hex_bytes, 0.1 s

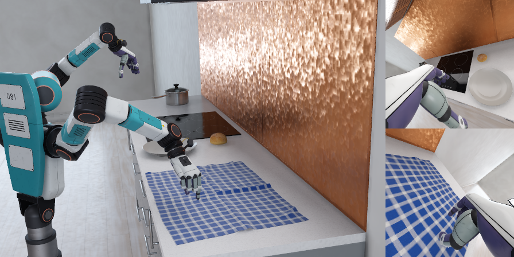R -32 637 1514, 1 100 0, 59 -1 -81, 24, tips 15 18 122, 15 76 123, 6 36 87, -9 32 78, -18 33 70. L -310 301 2175, 0 100 0, -56 0 -83, 93, tips 15 10 122, 21 -103 119, 4 -105 123, -13 -106 119, -28 -102 98. Camera 1615, -1 26 97, 100 5 0

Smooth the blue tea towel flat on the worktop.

7DD83B8017FF7FF847BA67FB7F48057FB8388078017FE80C8008008007FE7FF811800800800800800800000800800800800800800800800800800800800800800800
